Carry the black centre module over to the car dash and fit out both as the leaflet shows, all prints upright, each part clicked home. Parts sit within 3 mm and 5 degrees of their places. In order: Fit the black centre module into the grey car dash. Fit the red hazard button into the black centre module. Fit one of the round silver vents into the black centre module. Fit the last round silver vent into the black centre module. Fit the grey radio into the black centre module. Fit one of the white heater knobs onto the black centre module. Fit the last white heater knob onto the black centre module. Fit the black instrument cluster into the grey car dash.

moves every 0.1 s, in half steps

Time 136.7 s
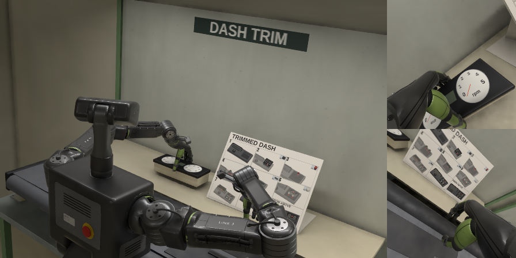C519 R566693585500600500561500579046t515516624i524577626m507577625r490540566l479539559e565650489 L505705720501600501439502421096t516510624i521399625m504399626r487399621l472405607e423651660

L450416475501500496500e435448504
L428434463501500496500e409452503
L413458457501500496500t499460503
L407476453501500496500
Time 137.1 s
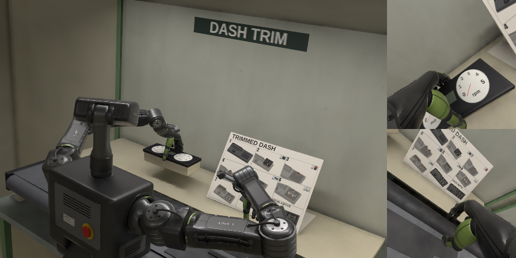C519 R566693585500600500561500579046t515516624i524577626m507577625r490540566l479539559e565650489 L494692714503600503439504421096t516510624i521399625m504399626r487399621l472405607e404641660

L404488449500500496500
L405492450500500496500
L405494452t498460503m501512500r500507501e395510474
L401498451501502498500e395520468
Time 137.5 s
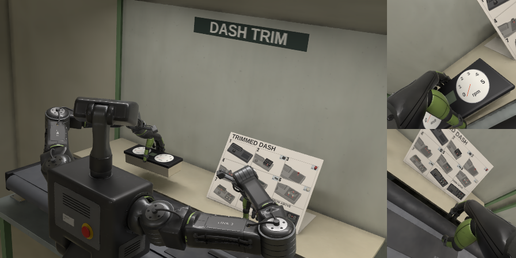C519 R566693585500600500561500579046t515516624i524577626m507577625r490540566l479539559e565650489 L471690703507600504440508421096t516510624i521400625m504399625r487399621l472405607e379642657

L401496451501502496500e395532461
L401496451501500496500e398536452
L401494451501500496500
L403494451500500496500
